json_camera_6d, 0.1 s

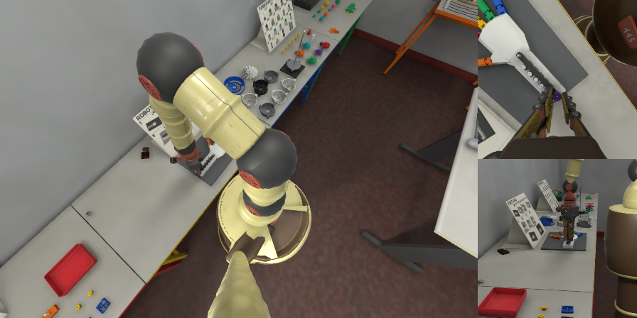R -213 57 957, -1 41 91, 27 88 -39, 18. Camera 971, 0 -41 -91
{"arm": {"position": [-0.213, 0.057, 0.957], "rotation": [0.962, -0.245, 0.121, 0.273, 0.879, -0.392], "gripper": 0.018}}

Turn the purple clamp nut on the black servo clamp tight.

{"arm": {"position": [-0.213, 0.057, 0.957], "rotation": [0.992, -0.113, 0.060, 0.128, 0.906, -0.404], "gripper": 0.000}}
